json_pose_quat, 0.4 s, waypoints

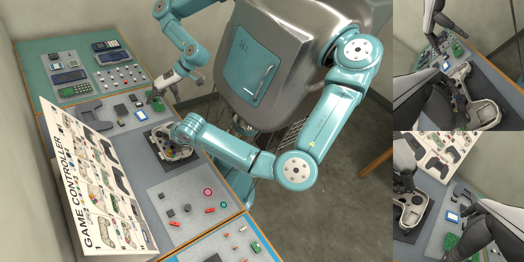R 329 -161 68, 0 1 -100, 95 -31 0, 72, tips 15 -12 123, 15 105 124, 6 44 74. L 381 13 28, -3 5 -100, -11 99 5, 8, tips 18 -30 106, 18 -63 108, 6 -43 70. Base. Camera 687 462 756, -44 -49 -76, -84 52 15
{"right": {"position": [0.329, -0.161, 0.068], "rotation": [0.002, -0.810, -0.587, -0.003], "gripper": 0.072, "thumb": [0.015, -0.012, 0.123], "index": [0.015, 0.105, 0.124], "middle": [0.006, 0.044, 0.074]}, "left": {"position": [0.381, 0.013, 0.028], "rotation": [0.014, 0.056, -0.998, -0.026], "gripper": 0.008, "thumb": [0.018, -0.030, 0.106], "index": [0.018, -0.063, 0.108], "middle": [0.006, -0.043, 0.070]}, "base": [0.000, 0.000, 0.000]}

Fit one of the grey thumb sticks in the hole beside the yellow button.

{"right": {"position": [0.329, -0.161, 0.069], "index": [0.015, 0.106, 0.124]}, "left": {"position": [0.381, 0.013, 0.042], "gripper": 0.015, "thumb": [0.017, -0.026, 0.106], "index": [0.018, -0.068, 0.108], "middle": [0.006, -0.043, 0.072]}}
